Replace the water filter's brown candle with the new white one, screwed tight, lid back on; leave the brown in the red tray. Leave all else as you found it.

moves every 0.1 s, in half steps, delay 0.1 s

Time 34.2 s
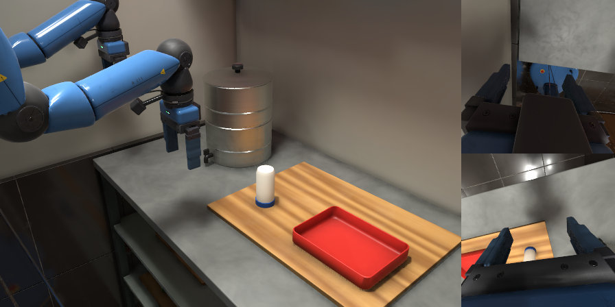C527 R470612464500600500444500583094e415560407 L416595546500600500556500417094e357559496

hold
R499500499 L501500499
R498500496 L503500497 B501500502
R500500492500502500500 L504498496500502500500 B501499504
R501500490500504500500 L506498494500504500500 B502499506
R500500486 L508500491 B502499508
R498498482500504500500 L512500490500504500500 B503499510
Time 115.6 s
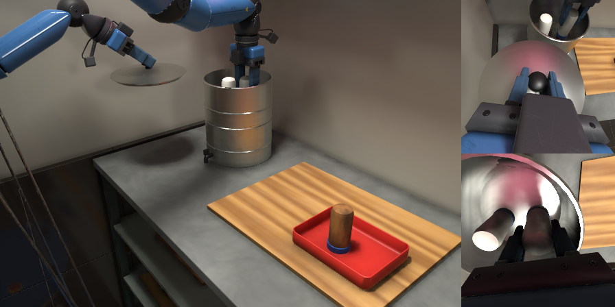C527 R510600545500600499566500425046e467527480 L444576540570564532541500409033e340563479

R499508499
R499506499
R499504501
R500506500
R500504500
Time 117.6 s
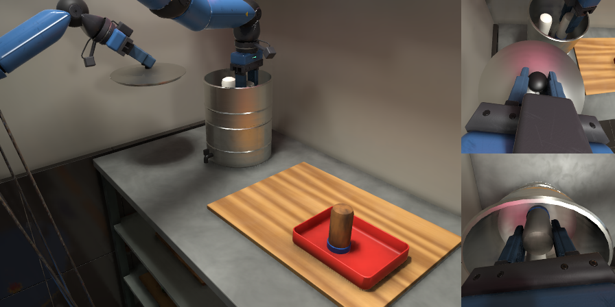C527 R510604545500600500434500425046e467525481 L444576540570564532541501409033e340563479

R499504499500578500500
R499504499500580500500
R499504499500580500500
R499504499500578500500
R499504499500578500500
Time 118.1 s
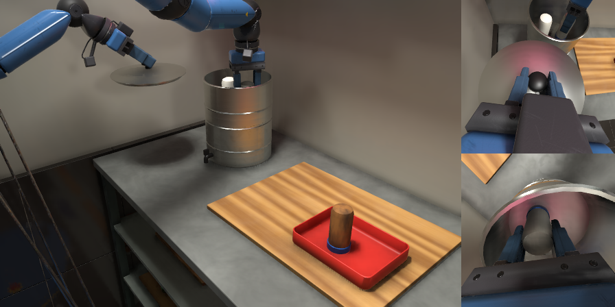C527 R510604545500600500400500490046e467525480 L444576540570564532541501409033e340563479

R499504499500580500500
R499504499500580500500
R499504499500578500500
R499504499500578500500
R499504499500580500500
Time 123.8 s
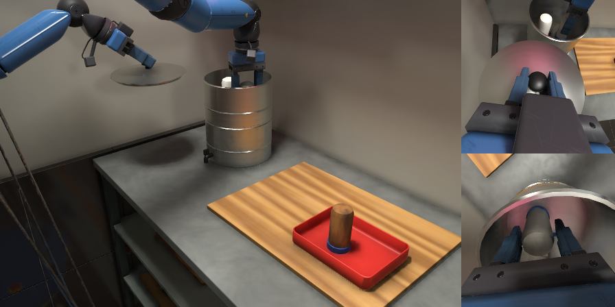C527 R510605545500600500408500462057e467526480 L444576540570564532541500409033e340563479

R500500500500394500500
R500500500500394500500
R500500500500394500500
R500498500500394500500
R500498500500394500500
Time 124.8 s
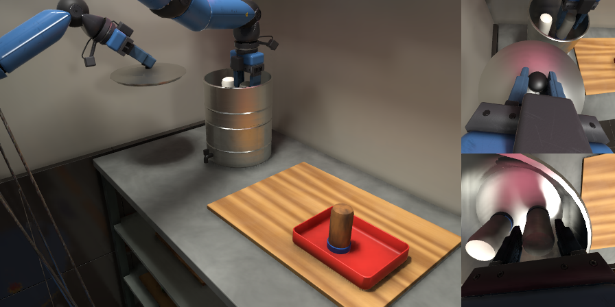C527 R510605545500600499565499424057e467524481 L444576540570564532541500409033e340563479

hold
R500498500500500500460
R499498499500500500460
R499498499500500500460
hold
R500500500501500501460
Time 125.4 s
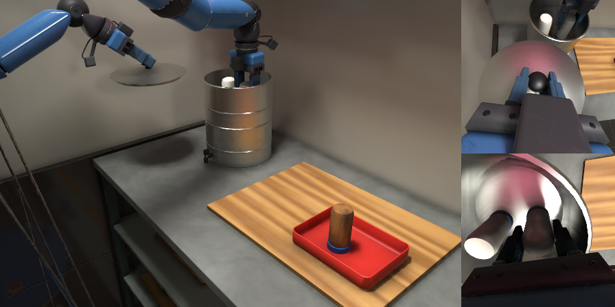C527 R510605545500600499566499425045e467525481 L444576540570564532541500409033e340563479

R500500500500500500490
R500500500500500500490
R500500500500500500490
hold
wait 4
R500500500500542500500
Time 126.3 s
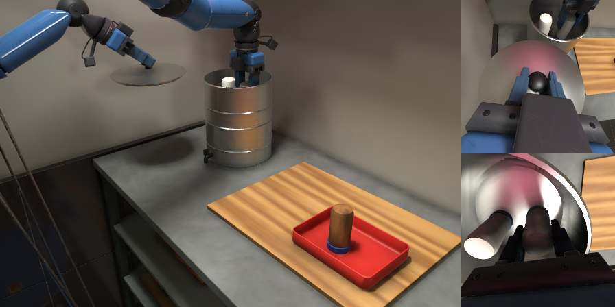C527 R510605545500600499566500425045e467524481 L444576540570564532541501409033e340563479

R500500500500584500500
R500500500500598500500
R500500500500598500500
R500500500501600499500
R500500500501600499500
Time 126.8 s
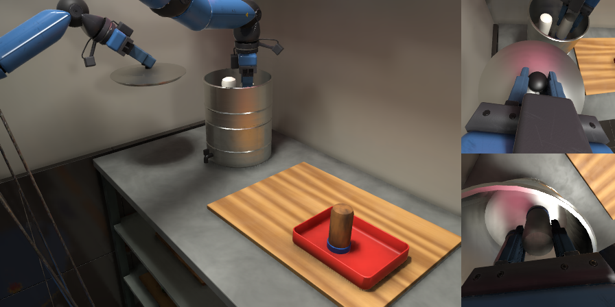C527 R510605545499600500493500400045e468524481 L444576540570564532541500409033e340563479

R500500500500598500500
R500500500500598500500
R500500500500600500500
R500500500500600500500
R499500499500600500500
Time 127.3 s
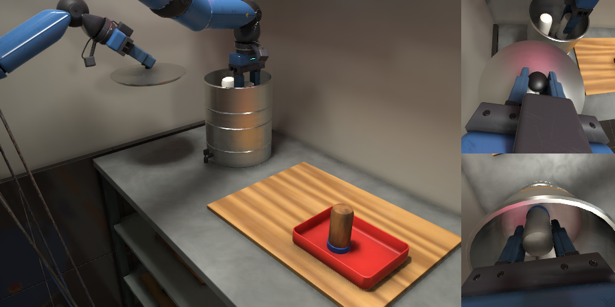C527 R510605545499600500415500447045e468525481 L444576540570564532541500409033e340563479

R499500499500598500500
R499500499500598500500
R499500499500600500500
R499500499500600500500
R499500499500598500500
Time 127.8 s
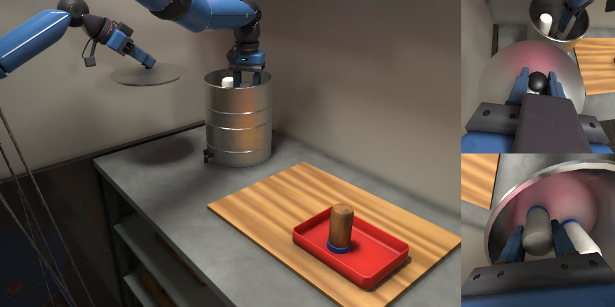C527 R510605545500600501408500539045e467526480 L444576540570564532541500409033e340563479

R499500499500598500500
R499500499500600500500
R499500499500600500500
R499500499500598500500
R499500499499598501500
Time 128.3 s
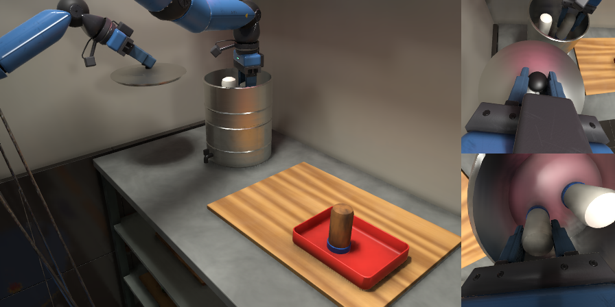C527 R510605545500600501478500597045e467526480 L444576540570564532541500409033e340563479

R499500499499600501500
R499500499500600500500
R499500499500598500500
R499500499500598500500
R497500500500600500500
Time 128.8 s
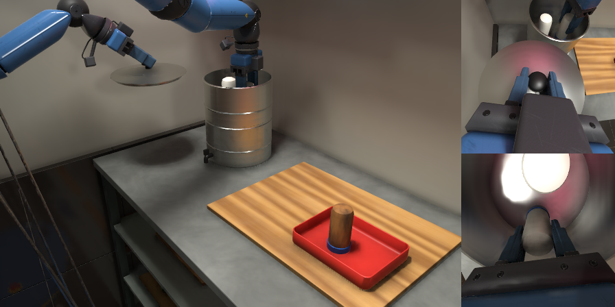C527 R510605545501600500573500569045e467526480 L444576540570564532541500409033e340563479

R497500500500600500500
R499500501500600500500
R499500501500598500500
R500500500501592501500
R500500500501558501500
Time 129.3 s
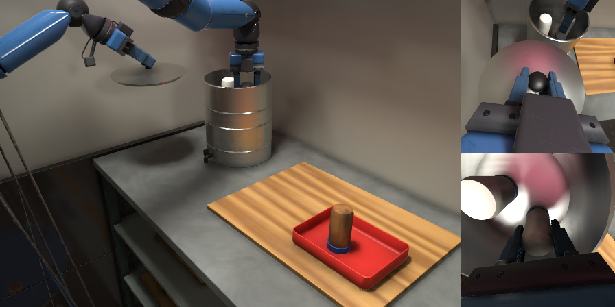C527 R510605545500600499600500491045e467525481 L444576540570564532541501409033e340563479

hold
hold
hold
R499500501500500500514
R499500501500500500511
hold
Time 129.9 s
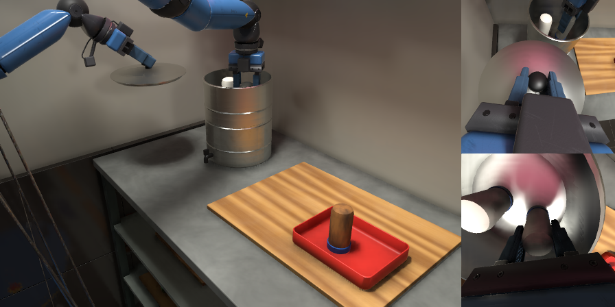C527 R510605545500600499597500474045e467524481 L444576540570564532541501409033e340563479

hold
hold
hold
hold
hold
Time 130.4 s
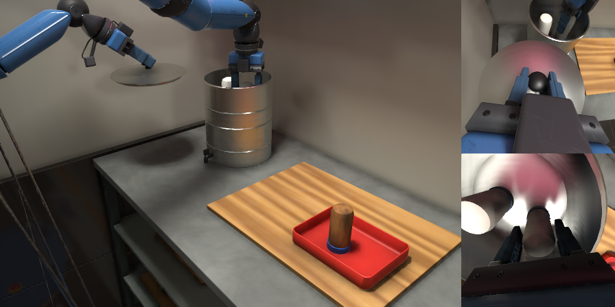C527 R510605545500600499597500475056e467524481 L444576540570564532541500409033e340563479

hold
R501498499
hold
R499498499
R499498499
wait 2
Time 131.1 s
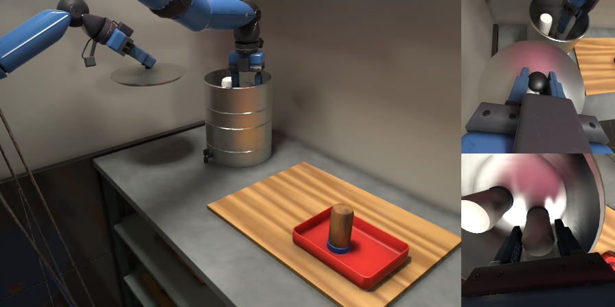C527 R510605545500600499597500475056e467525481 L444576540570564532541500409033e340563479

R500498500500456500500
R500498500500410500500
R499500499500394500500
R499500499500394500500
R500498500500394500500
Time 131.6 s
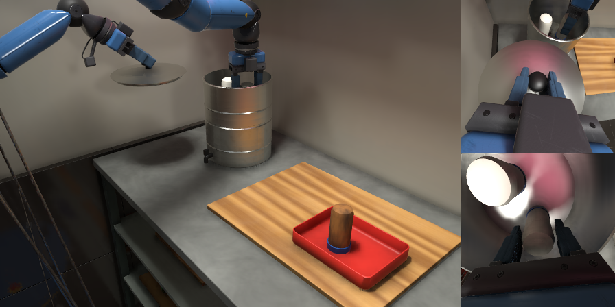C527 R510605545501600500593500537056e467525481 L444576540570564532541500409033e340563479

R500498500500394500500
R499500499500394500500
R499500499499394501500
R499500499499392501500
R500498500500394500500
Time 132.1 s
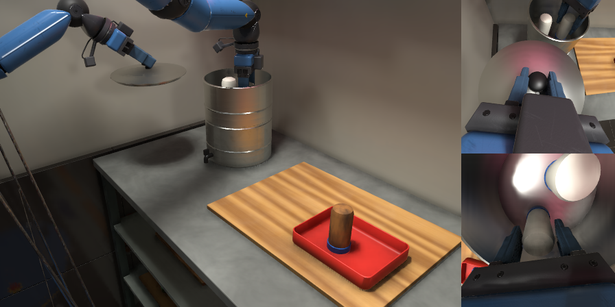C527 R510605545500600500517500599056e467525481 L444576540570564532541500409033e340563479

R500500497500394500500
R499500499500394500500
R499500499500394500500
R500498500500394500500
R500498500500394500500
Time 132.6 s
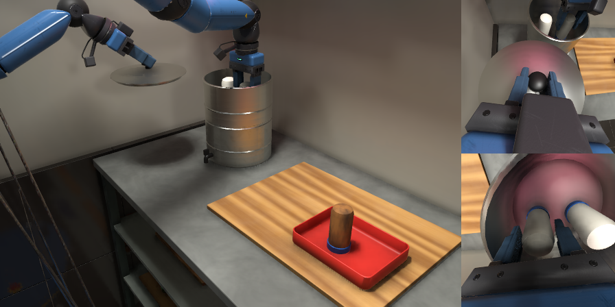C527 R510605545500600500425500567056e467526480 L444576540570564532541500409033e340563479

R499498499500394500500
R499500499500394500500
R500500500500394500500
R501498499500394500500
R500498497500394500500
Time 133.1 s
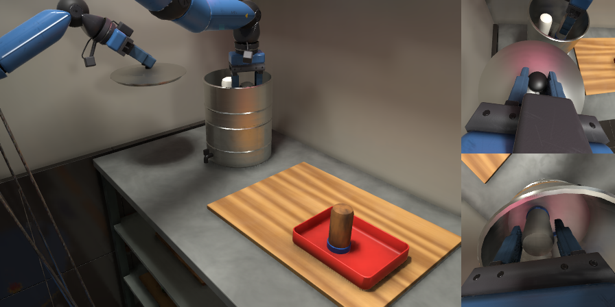C527 R510605545500600500404500472056e467526480 L444576540570564532541500409033e340563479

R499500499500392500500
R500500500500394500500
R500498500500394500500
R500498500500394500500
R500498500500394500500
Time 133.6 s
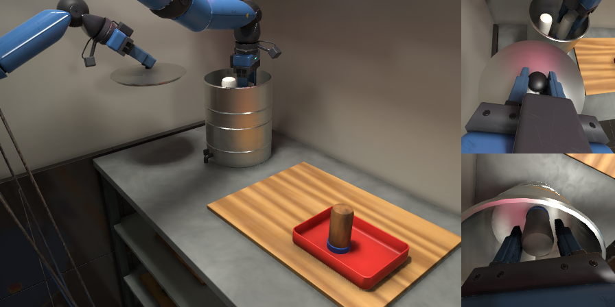C527 R510605545499600500474500404056e467525481 L444576540570564532541500409033e340563479

R500498500501394499500
R500498500501394499500
R499500499500400500500
R499500499500438500500
R500500500500480500500
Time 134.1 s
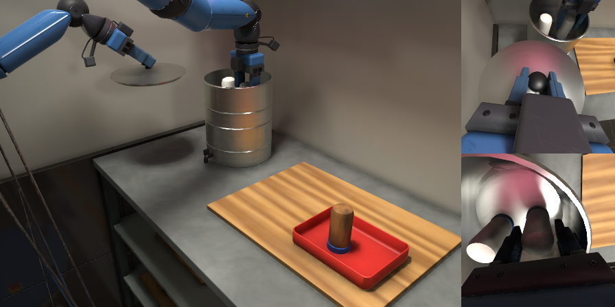C527 R510605545500600500563500423056e467525481 L444576540570564532541500409033e340563479

hold
R500498500
R499498499500500500460
R499498499500500500460
R500498500500500500460
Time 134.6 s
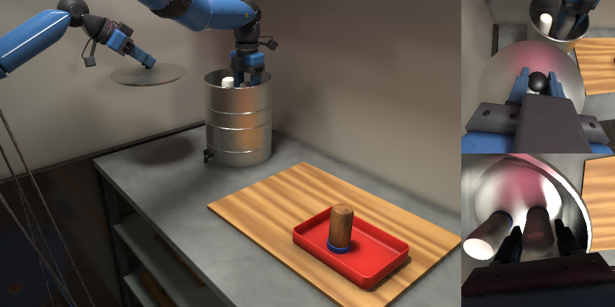C527 R510605545500600500566500425056e467525481 L444576540570564532541500409033e340563479

R500500500500500500460
R500500500500500500490
R500500500500500500490
R500500500500500500490
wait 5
R500500500500542500500
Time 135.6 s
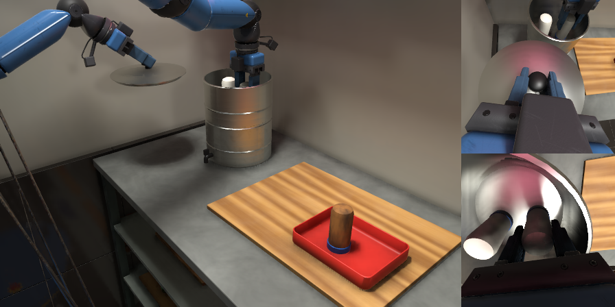C527 R510605545500600500566500425046e467525481 L444576540570564532541501409033e340563479

R500500500500584500500
R500500500500598500500
R500500500500600500500
R499500499500600500500
R499500499500598500500
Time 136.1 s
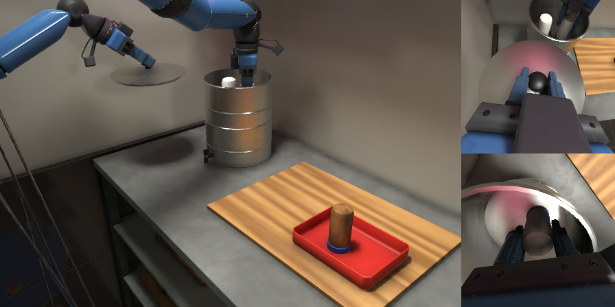C527 R510605545500600500493500400046e467525481 L444576540570564532541500409033e340563479

R500500497500598500500
R500500497500600500500
R500500497500600500500
R499500499500598500500
R499500499500598500500
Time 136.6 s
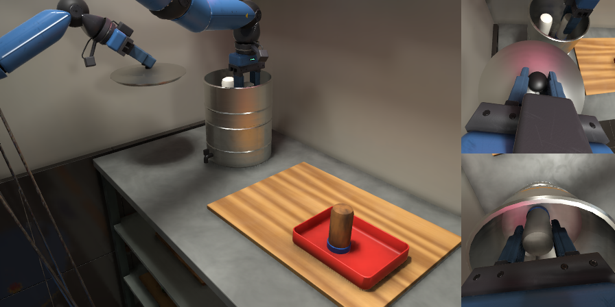C527 R510605545500600500410500455046e467525480 L444576540570564532541500409033e340563479

R499500499500600500500
R499500499500600500500
R499500499500600500500
R499500499500598500500
R500500497500598500500
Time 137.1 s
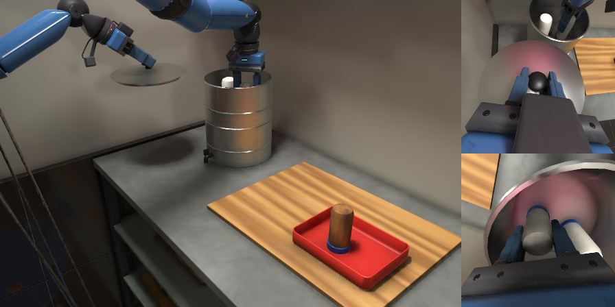C527 R510605545500600500412500547046e467525480 L444576540570564532541500409033e340563479

R499500499500600500500
R499500499500600500500
R499500499500598500500
R499500499500600500500
R499500499500600500500
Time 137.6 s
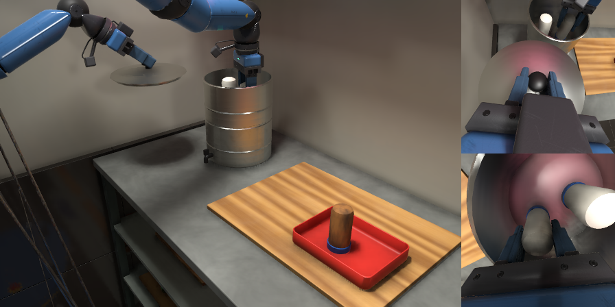C527 R510605545500600500477500597046e467525480 L444576540570564532541500409033e340563479

R499500499500598500500
R499500499500598500500
R499502499500600500500
R499502499500600500500
R499502499500598500500
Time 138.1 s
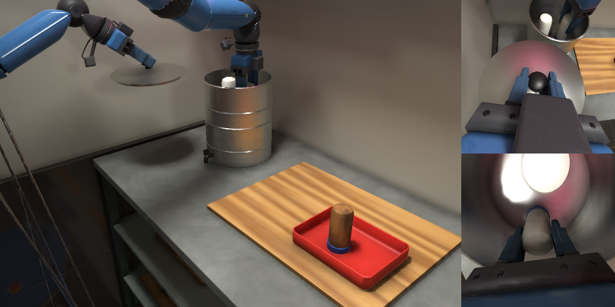C527 R510605545500600500566500575046e467525481 L444576540570564532541501409033e340563479

R499502499500598500500
R499502499500600500500
R499502499500600500500
R499502499500592500500
R499500499500556500500
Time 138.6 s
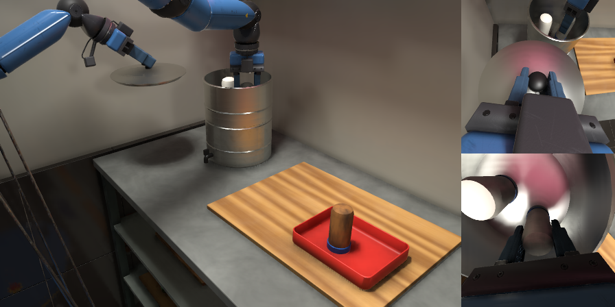C527 R510605545500600500600500491046e467525481 L444576540570564532541501409033e340563479

hold
R500500500500502500500
hold
hold
R500500500500500500515
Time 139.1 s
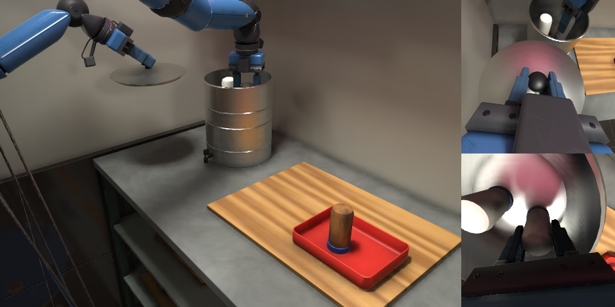C527 R510605545500600500597500475046e467524481 L444576540570564532541501409033e340563479

R500500500500500500510
hold
hold
hold
hold
hold
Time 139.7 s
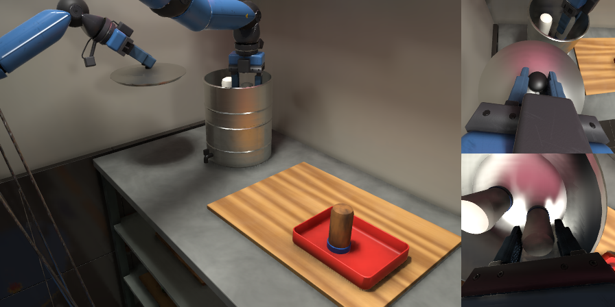C527 R510606545500600499597500475056e468524481 L444576540570564532541500409033e340563479

hold
R499498499500456500500
R499498499500410500500
R499498499500394500500
R500500500500394500500
R500500500500394500500
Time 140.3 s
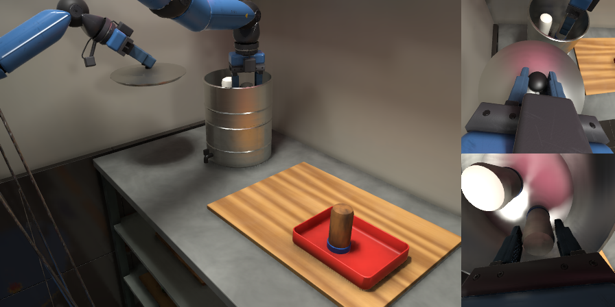C527 R510605545500600500596500528056e467525481 L444576540570564532541500409033e340563479

R500498500500394500500
R499500499500394500500
R499500499500394500500
R499498499500394500500
R500498500500394500500
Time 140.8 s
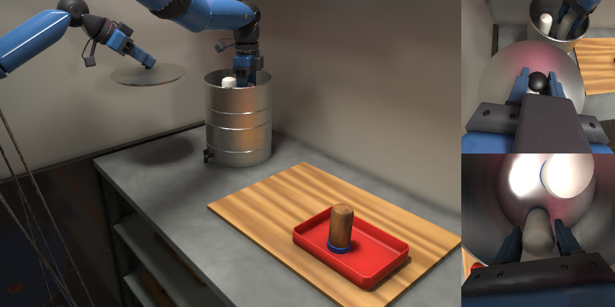C527 R510605545501600500527500596056e467525481 L444576540570564532541500409033e340563479

R500500500500392500500
R500498500500394500500
R500498497500394500500
R500500497500394500500
R499500499500394500500
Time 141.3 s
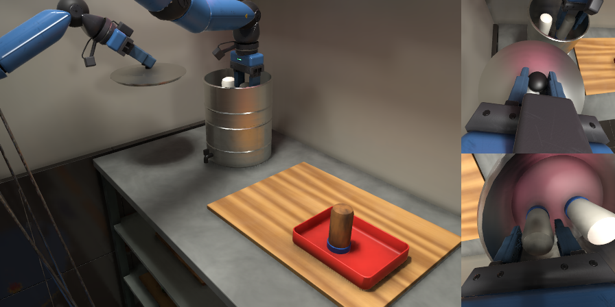C527 R510605545500600501432500574056e467526480 L444576540570564532541500409033e340563479

R500498500500394500500
R500498500500394500500
R499498499500394500500
R499500499499394499500
R499500499499394499500
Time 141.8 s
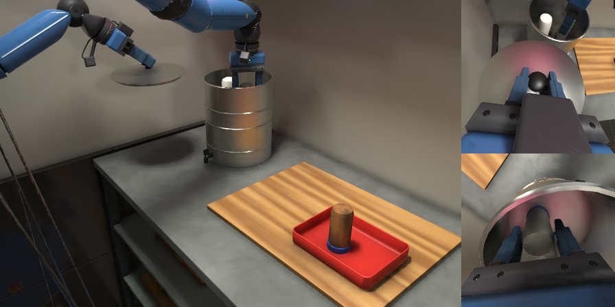C527 R510605545500600501402500481056e467526480 L444576540570564532541500409033e340563479

R500498500500394500500
R500498500500394500500
R500500500500394500500
R500500500500394500500
R500498500500394500500
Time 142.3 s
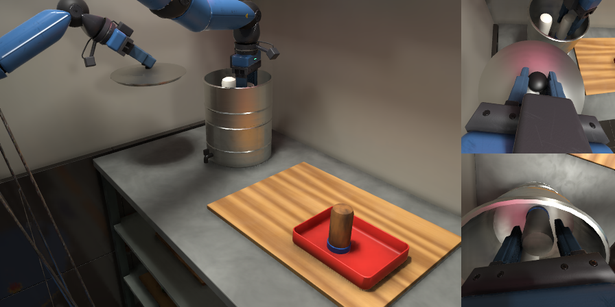C527 R510605545500600500464500407056e467525481 L444576540570564532541500409033e340563479

R499498499500394500500
R499498499500394500500
R499500499500400500500
R500500500500438500500
hold
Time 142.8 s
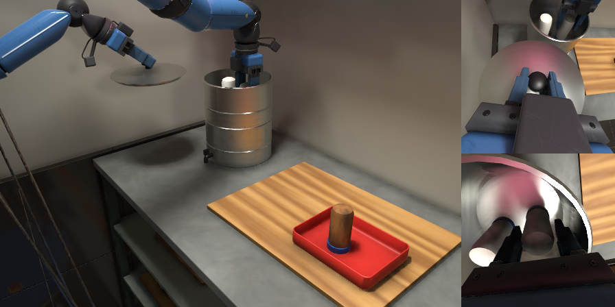C527 R510605545500600499559500419056e467525481 L444576540570564532541500409033e340563479

hold
hold
R499498499500500500460
R499498499500500500460
R500498500500500500460
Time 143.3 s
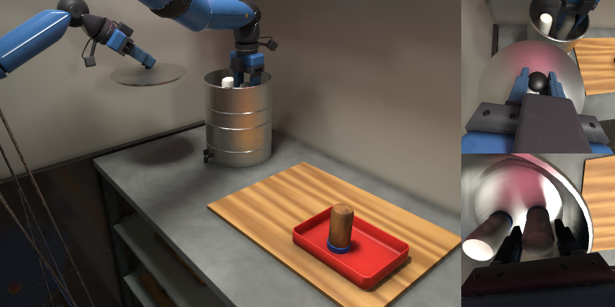C527 R510605545500600499566499425056e467525481 L444576540570564532541500409033e340563479

R500500500
R500500500500500500460
R500500500500500500490
R499500499500500500490
R499500499500500500490
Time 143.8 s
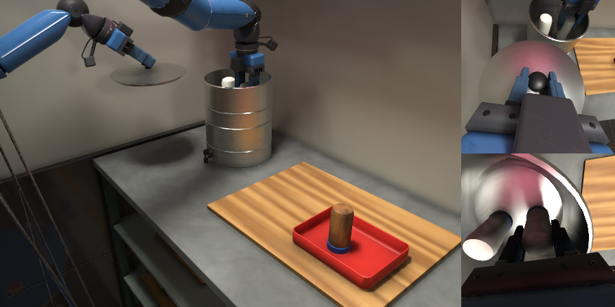C527 R510605545500600499566499425045e468524481 L444576540570564532541501409033e340563479

hold
hold
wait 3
R500500500500542500500
R500500500500584500500
R500500500500598500500
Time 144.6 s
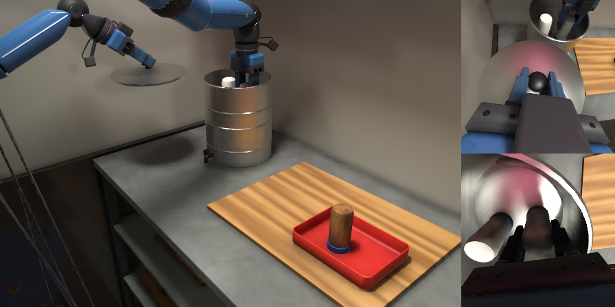C527 R510605545500600499556499417045e467524481 L444576540570564532541500409033e340563479

R501500499500598500500
R500500497500598500500
R500500497500598500500
R499500499500598500500
R499500499500600500500
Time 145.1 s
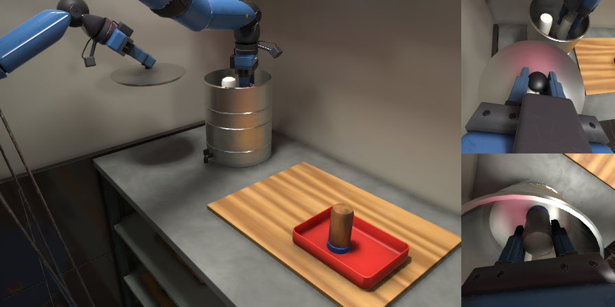C527 R510605545499600500466500406045e468525481 L444576540570564532541500409033e340563479

R500500497500600500500
R500500497500598500500
R500500497500598500500
R500500497500600500500
R500500497500598500500
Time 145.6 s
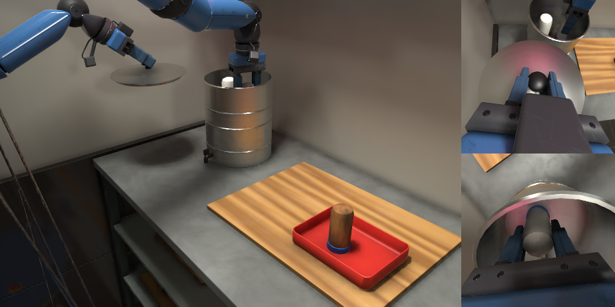C527 R510605545499600500404500473045e467525481 L444576540570564532541500409033e340563479

R499500499499598499500
R499500499499598499500
R499500499500598500500
R500500497500598500500
R499502499500600500500
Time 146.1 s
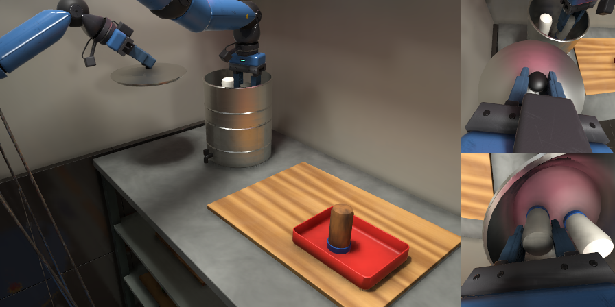C527 R510605545500600501422499562045e467525480 L444576540570564532541501409033e340563479

R499502499500600500500
R499502499500598500500
R499502499499598501500
R499502499499598501500
R499502499500598500500
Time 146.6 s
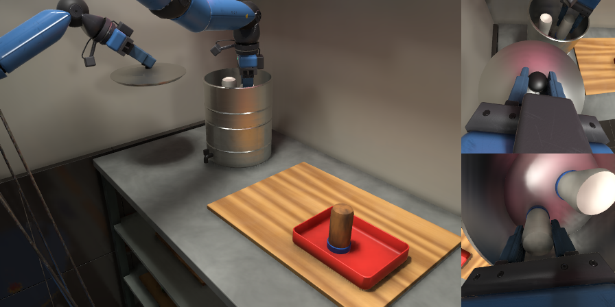C527 R510605545500600500505500600045e467525481 L444576540570564532541501409033e340563479

R499502499500592500500
R499502499499558501500
hold
hold
hold
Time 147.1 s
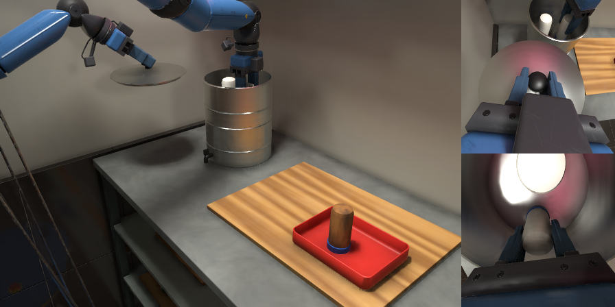C527 R510606545501600500563500578045e467525481 L444576540570564532541501409033e340563479

R497502500500526500500
R497502500500550500500
R499502499500558500500
R499502499500560500500
R499502499500560500500
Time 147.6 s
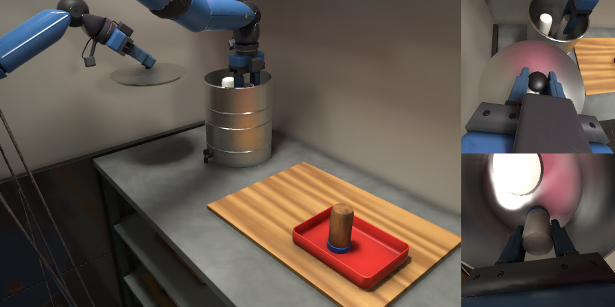C527 R510606545501600500583499556045e467525481 L444576540570564532541501409033e340563479

R499502499500560500500
R499502499500560500500
R499502499500560500500
R499502501500560500500
R499502501500556500500
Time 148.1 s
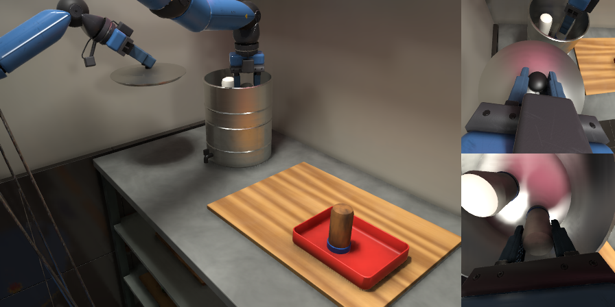C527 R510606545500600500600500495045e467524481 L444576540570564532541500409033e340563479

R500502500501534501500
hold
hold
hold
R500502500500500500514
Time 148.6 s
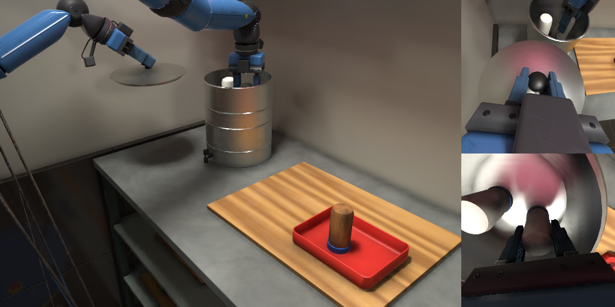C527 R510606545500600499597500474045e467524481 L444576540570564532541500409033e340563479

R500500500500500500511
hold
hold
hold
hold
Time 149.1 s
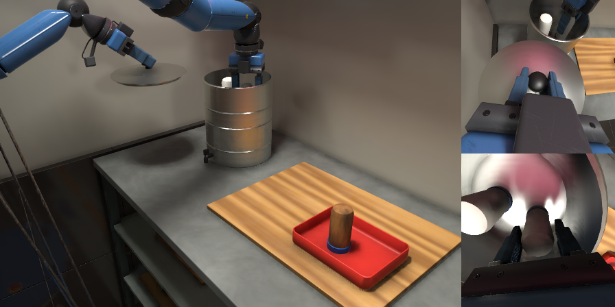C527 R510606545500600499597500474056e467524481 L444576540570564532541500409033e340563479

hold
R499498499
hold
hold
hold
R500500500500454500500
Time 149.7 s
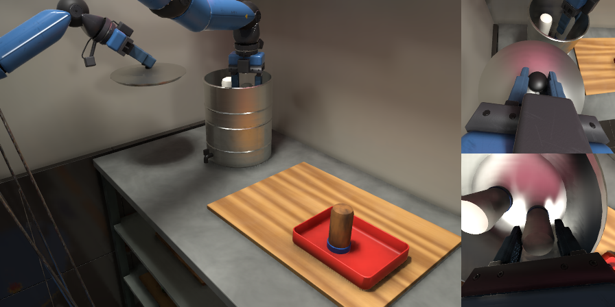C527 R510606545500600499597500474056e467525481 L444576540570564532541500409033e340563479

R500498500500408500500
R499498499500394500500
R499500499500394500500
R500500500500394500500
R500498500500392500500
